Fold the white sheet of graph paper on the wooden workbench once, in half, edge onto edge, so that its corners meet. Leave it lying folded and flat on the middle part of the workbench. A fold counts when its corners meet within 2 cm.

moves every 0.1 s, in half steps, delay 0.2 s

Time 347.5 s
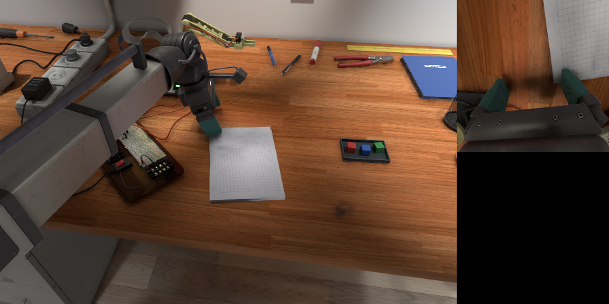C544 R485631416524597501504500400093e462584393

R502506499498500534500
R500502500500500508500
R500496500500500481500
R498492501503500461500
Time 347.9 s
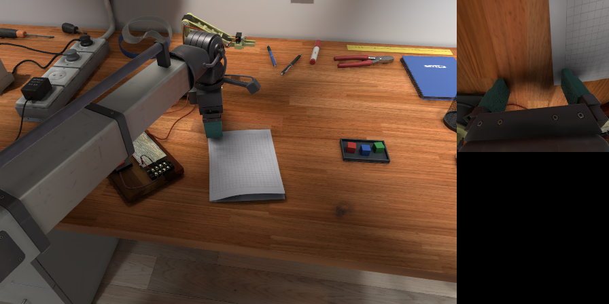C544 R485633416504600500504500400093e471584395

R500486500501500458500
R500482500503500455500
R498476501503500455500
R494470500503500455500
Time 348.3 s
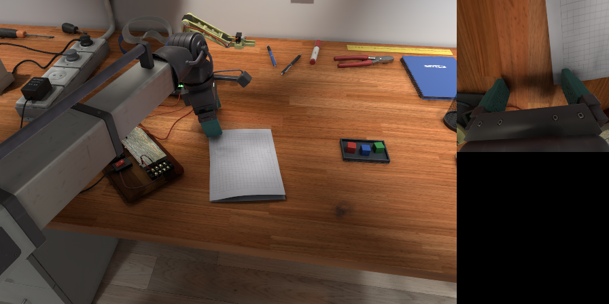C544 R485630416530595501504500400093e460584393

R489464499501500458500
R485460498501500458500
R485458498502500460500
R489472499501500470500
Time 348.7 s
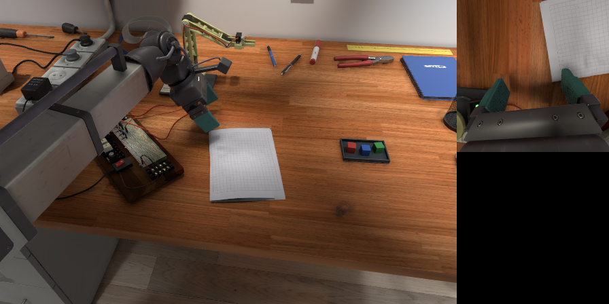C544 R483624416555583502504499400093e447584392

hold
hold
hold
R500498500
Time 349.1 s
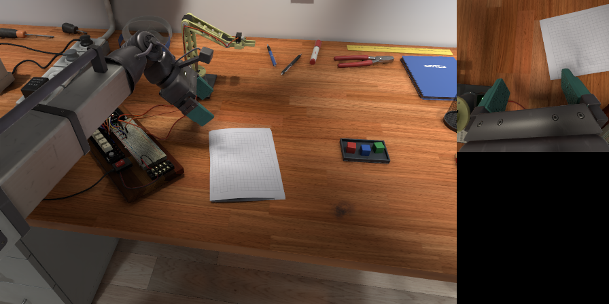C544 R482621416565576502504499400093e442584392

R500490500e500492500
R500476500e500478500
R500460500e500460500
R500446500e497454499
R500436500e493450498
